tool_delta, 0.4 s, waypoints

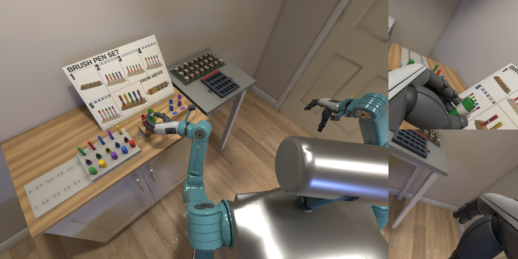R 557 602 492, 0 100 0, -10 0 99, 96, tips 15 -12 123, 21 106 124, 4 106 125. L -139 604 474, -61 22 76, 78 0 62, 13, tips 15 -33 124, 22 -60 125, 4 -61 126. Base. Camera 742, 5 82 56, 100 -6 0

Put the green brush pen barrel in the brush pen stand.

R500500500500500500500 L491570526499524501488t501485496i499509497m500506498 B500500500
